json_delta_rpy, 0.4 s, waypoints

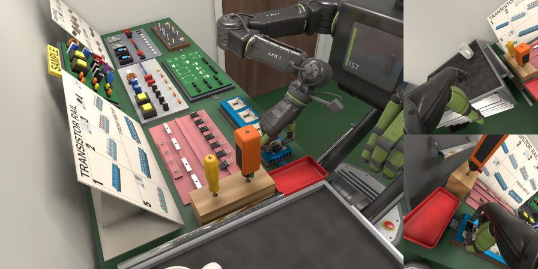R 408 -2 833, 0 0 -100, 99 -12 0, 18, tips 17 24 106, 17 69 108, 6 45 64, -10 42 57, -22 42 52. L 458 289 1124, 0 0 -100, -100 0 0, 96, tips 15 12 123, 21 -106 124, 4 -106 125, -13 -107 122, -28 -104 102. Base. Camera 814 425 1431, -30 -67 -68, -87 49 -10

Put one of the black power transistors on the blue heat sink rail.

{"right": {"position": {"x": 15.6, "y": -6.2, "z": 18.5}, "rotation": {"roll": -0.2, "pitch": -0.2, "yaw": 0.1}, "thumb": {"thumb_x": 0.3, "thumb_y": 0.2, "thumb_z": 0.3}, "index": {"index_x": 0.0, "index_y": 1.0, "index_z": -1.0}, "middle": {"middle_x": 0.0, "middle_y": -1.0, "middle_z": 5.0}, "ring": {"ring_x": 0.0, "ring_y": 0.0, "ring_z": 3.0}, "little": {"little_x": 0.0, "little_y": -2.0, "little_z": 4.0}}, "left": {"rotation": {"roll": 0.1, "pitch": 0.0, "yaw": 0.0}}, "base": {"forward": 0.0, "left": -0.2, "turn_left": 0.0}}
